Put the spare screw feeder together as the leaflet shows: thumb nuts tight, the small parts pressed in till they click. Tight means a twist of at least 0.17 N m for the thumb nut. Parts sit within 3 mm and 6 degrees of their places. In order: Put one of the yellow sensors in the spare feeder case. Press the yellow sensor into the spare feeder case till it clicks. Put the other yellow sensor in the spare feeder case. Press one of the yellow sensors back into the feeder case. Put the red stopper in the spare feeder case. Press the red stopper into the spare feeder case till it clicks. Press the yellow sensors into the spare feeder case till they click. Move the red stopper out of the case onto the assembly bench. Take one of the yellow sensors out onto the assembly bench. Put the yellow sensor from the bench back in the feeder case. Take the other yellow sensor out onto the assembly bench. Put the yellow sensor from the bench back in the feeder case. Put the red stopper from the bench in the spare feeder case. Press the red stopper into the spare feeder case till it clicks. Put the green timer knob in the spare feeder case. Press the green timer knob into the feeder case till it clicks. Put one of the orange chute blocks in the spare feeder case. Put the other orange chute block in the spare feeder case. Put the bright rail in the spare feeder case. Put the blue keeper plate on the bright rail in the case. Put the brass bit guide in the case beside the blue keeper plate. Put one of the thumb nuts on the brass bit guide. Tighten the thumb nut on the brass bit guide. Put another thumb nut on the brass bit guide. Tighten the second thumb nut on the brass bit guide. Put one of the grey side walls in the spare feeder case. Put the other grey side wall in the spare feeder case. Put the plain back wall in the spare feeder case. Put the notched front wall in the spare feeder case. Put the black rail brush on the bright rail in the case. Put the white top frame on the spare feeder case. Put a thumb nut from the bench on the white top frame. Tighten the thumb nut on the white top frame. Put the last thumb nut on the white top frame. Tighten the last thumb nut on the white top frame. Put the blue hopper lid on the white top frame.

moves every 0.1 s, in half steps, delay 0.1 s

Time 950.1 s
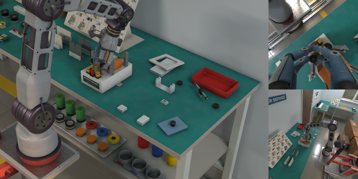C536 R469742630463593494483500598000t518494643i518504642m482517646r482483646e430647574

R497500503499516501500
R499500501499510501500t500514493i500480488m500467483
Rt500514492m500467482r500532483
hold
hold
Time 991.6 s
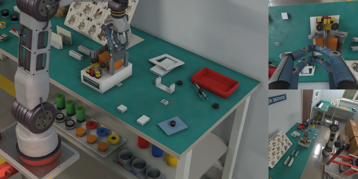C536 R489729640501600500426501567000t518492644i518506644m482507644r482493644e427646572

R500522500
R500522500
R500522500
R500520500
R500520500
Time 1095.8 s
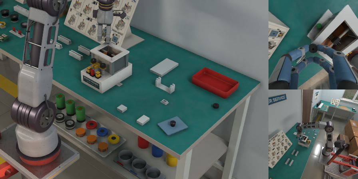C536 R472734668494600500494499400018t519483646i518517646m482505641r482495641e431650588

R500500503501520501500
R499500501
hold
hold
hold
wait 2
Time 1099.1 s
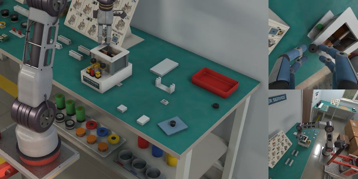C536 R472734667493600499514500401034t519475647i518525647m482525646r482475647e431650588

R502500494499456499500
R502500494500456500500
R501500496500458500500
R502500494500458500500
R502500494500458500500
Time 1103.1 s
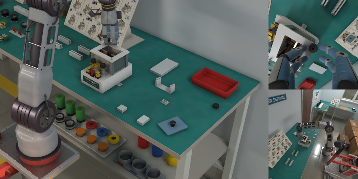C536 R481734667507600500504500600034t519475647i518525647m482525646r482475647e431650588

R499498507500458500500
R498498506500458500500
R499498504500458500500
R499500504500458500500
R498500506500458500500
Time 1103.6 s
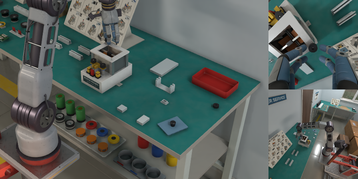C536 R480734669506600502467500594034t519475647i518525647m482525646r482475647e430650588

R498500506500458500500
R496500504500458500500
R496500504501458501500
R495500506501458501500
R496500504500458500500
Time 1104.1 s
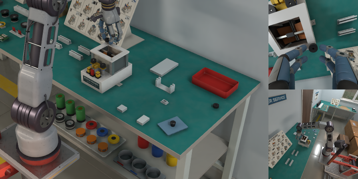C536 R479734670505600505435499576034t519475647i518525647m482525646r482475647e430650587

R495500503500458500500
R496500502500458500500
R496500502500458500500
R495500503500456500500
R495500503500456500500
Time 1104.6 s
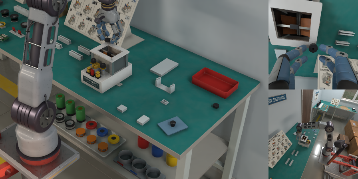C536 R478734671503600506412500548034t519475647i518525647m482525646r482475647e430650587

R495500503500458500500
R493500502500458500500
R493500502500458500500
R494500500500458500500
R494500500500458500500
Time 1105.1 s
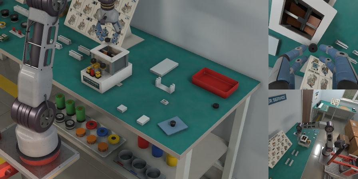C536 R477734672501600507401500512034t519475647i518525647m482525646r482475647e431650588

R494500500500458500500
R493500499500458500500
R494500498500458500500
R494500498500458500500
R496500496500458500500
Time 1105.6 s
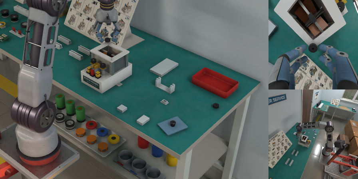C536 R475734672498600507403500476034t519475647i518525647m482525646r482475647e430650588

R496500496500460500500
R497500497500470500500
R497500500500480500500
R499500501500490500500
hold
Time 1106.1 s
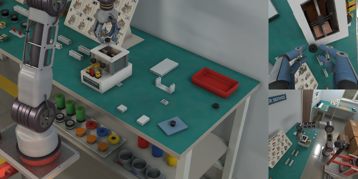C536 R474734671496600506413500451034t519475647i518525647m482525646r482475647e430650588

hold
hold
Rt500504500i500496500m500497500r500503500
Rt500507500i500493500m500494500r500507500
Rt500510500i500490500m500491500r500510500
Rt500506500i500494500m500494500r500505500
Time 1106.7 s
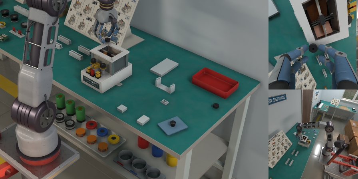C536 R474734671496600506413500450022t519481647i518520647m482520646r482481647e431650588

Rt500501500i500499500m500495500r500505500
Rt500503499i500496499m500499500r500501500
Rt500511496i500485495m500489496r500512496
R500500500t500520492i500473488m500478490r500523489
Rt500525487i500465481m500471484r500529483
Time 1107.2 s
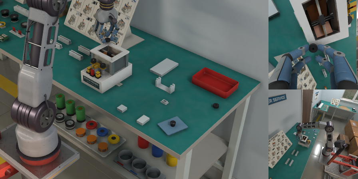C536 R474734671496600506413500450019t519483647i518518647m482507643r482494643e431650588

Rt500524488i500466482m500480488r500520488
R500500500500502500500i500467483m500482490r500518490
R500498500500508500500i500466483
R501500501500516500500m500481490r500519490
R503500503500528500500
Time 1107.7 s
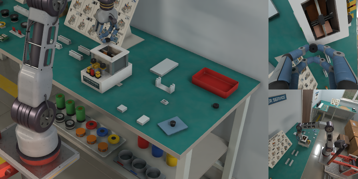C536 R474734671497600506411500455018t519484647i518518647m482506642r482495642e431650588

R504500501500536500500
R506500502500540500500
R506500502500542500500t499523490i500468484m500482491r500517491
R506500502500544500500t499522490m500483491
R504500501500544500500
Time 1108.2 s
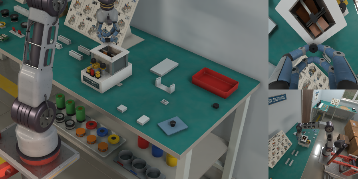C536 R476734672499600507401500487018t518484647i518518647m482506643r482495643e431650588

R504500501500542500500t500521490i500469485m500484491r500516491
R506500502500542500500t500521491i500470486m500485492r500515492
R506500500500542500500
R506500500500544500500
R506500500500544500500t500520491i500471486m500486492
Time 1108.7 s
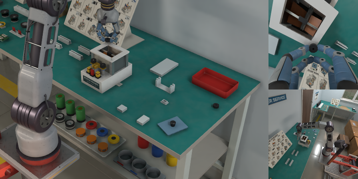C536 R477734672501600507403500524018t518484647i518518647m482506643r482495643e431650587

R506500500500544500500i500472487m500486493r500514493
R506500500500542500500m500487493
R504500498500542500500r500513493
R504500498500542500500
R504500498500544500500
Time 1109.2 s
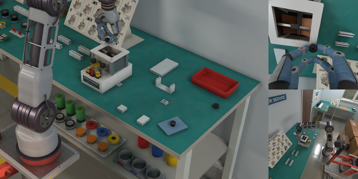C536 R479734671503600506418500558018t518484647i518518647m482506643r482495643e430650587

R504500498500544500500
R504500498500542500500
R504500498501542499500
R504500498501542499500i499473487
R503498497500544500500
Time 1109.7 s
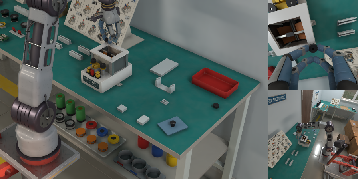C536 R480734670506600504444500583018t518483647i518517647m482506643r482495643e430650587

R503500497500544500500i499473488
R503500497500544500500
R501498496500542500500t501520491i499473488
R501500496500542500500i499473488
R501500496500542500500i499473488
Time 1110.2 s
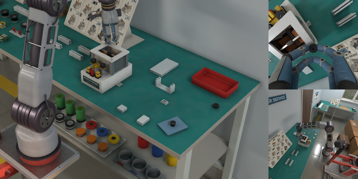C536 R480734668507600502478500598018t519483647i518517647m482506643r482495643e430650587

R501500496500544500500i499473487
R501500496500544500500i499473487
R501500496500544500500i499473488
R501500496500542500500i499473488
R500500494500542500500i499473488
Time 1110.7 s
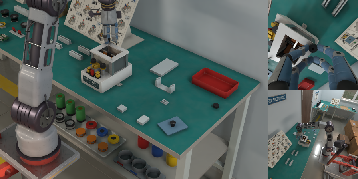C536 R480734667507600499515500599018t519483647i518517647m482506643r482495643e430650588

R500500494501544499500i499473488
R498500496500544500500i499473488
R498500496500542500500i499473488
R498500496500542500500i499473488
R498500496501544499500i499473488
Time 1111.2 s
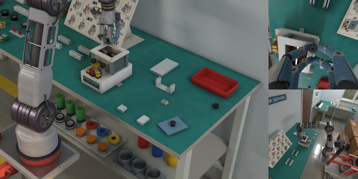C536 R480734665506600497550500587018t519483647i518517647m482506643r482495643e430650587

R497500497500544500500i499473488
R497500497500542500500i499473488
R497500497500542500500
R498500496500544500500
R497500497500544500500
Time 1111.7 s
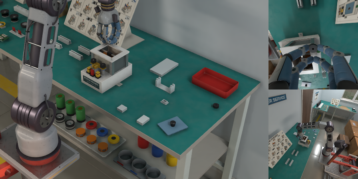C536 R479734664504600495578500562018t519483647i518517647m482506643r482495643e430650588

R496500496500544500500
R496500496500542500500
R496500496500542500500
R496500499500542500500
R494500498500544500500
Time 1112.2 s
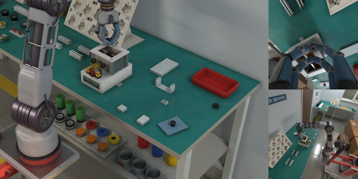C536 R477734663502600493595500530018t519483647i518517647m482506643r482495643e430650588

R494500498500544500500
R494500498500544500500
R494500500500542500500
R494500500500542500500
R494500500500542500500
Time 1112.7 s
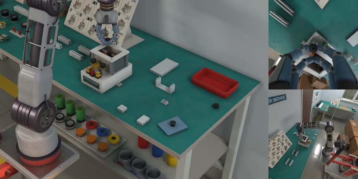C536 R476734663500600493600500493018t519483647i518517647m482506643r482495643e430650588

R494500500500542500500
R494500500500542500500
R494500500500544500500
R494500500500544500500
R496500502500542500500
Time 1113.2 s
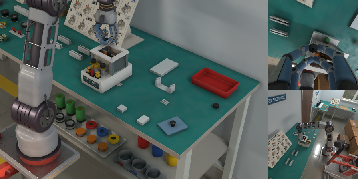C536 R474734664497600494590500457018t519483647i518517647m482506643r482495643e430650588

R496500502500542500500
R495500503500542500500
R495500503500544500500
R495500503500544500500
R497500503500542500500
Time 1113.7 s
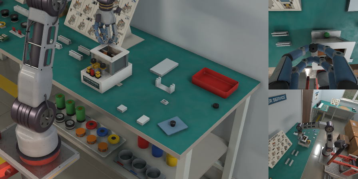C536 R473734665495600495569500427018t519483647i518517647m482506643r482495643e430650588

R497500503500542500500
R496498504500542500500
R498498506500544500500
R498500506500544500500
R499500504500542500500
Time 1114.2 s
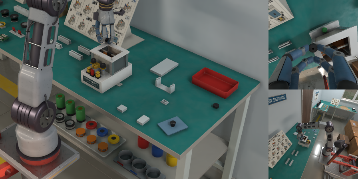C536 R472734666494600497538500407018t519483647i518517647m482506643r482495643e431650588

R499500504500542500500
R499500504500542500500
R500500506500544500500
R502500504500542500500
R502500504500540500500
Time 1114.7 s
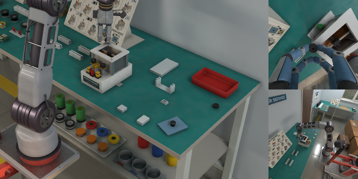C536 R472734667493600500502500400018t519483647i518517647m482506643r482495643e431650588

R503500503500536500500
R501500501500526500500
R501500501500516500500
hold
R501500499
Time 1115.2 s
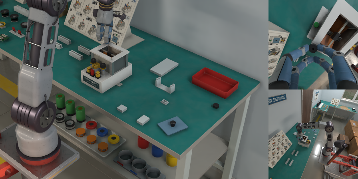C536 R472734668493600501482500402018t519483647i518517647m482506643r482495643e431650588

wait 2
Rt500512496i500485495m500493497r500508497
Rt500501500i500498500m500499500r500501500
Rt500499500i500501500m500501500r500499500
R501500499
Rt500500499i500501499m500500499r500499499
Rm500501500
Rt500497499i500504500m500504500r500496500
Rt500493499i500507500m500512502r500487502
Rt500492500i500506500m500514503r500485503
